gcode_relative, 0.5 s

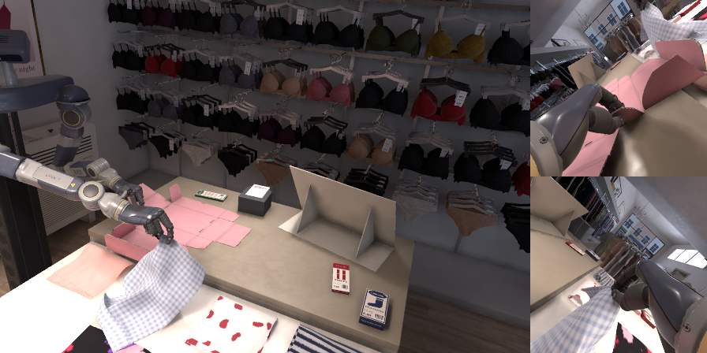R 831 -100 194, 55 11 -83, 79 27 55, 0, tips 19 45 122, 23 54 124, 6 54 125, -10 43 55, -22 42 50. L 462 140 47, 44 3 -90, -90 -6 -44, 0, tips 15 -41 124, 25 -53 126, 5 -54 125, -10 -43 56, -22 -41 51. Base. Camera 1460 -783 820, -40 82 -41, 88 46 7

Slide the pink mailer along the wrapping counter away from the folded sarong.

T2 G91 G1 X-21.2 Y1.6 Z5.9 A-0.4 B3.9 C-0.2 S0.0
T2 M100 (middle) 0.1 1.8 0.1
